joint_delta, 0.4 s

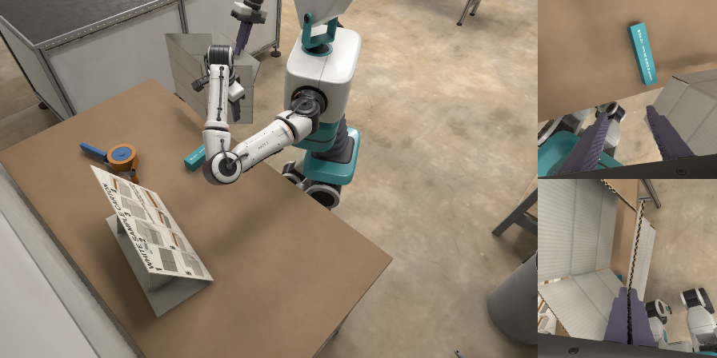R joints 116 46 -77 120 -67 86 114, 373 -90 1113, 22 32 -92, -52 -76 -39, 2. L joints 84 61 -43 129 118 -107 -47, 306 200 1073, 6 -28 -96, 84 -51 20, 60. Torso joints 326. Base. Camera -54 1054 1853, 15 -61 -78, -96 -28 3

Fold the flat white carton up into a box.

R500501501502499499500498 L499502501501501500499500 B500500562
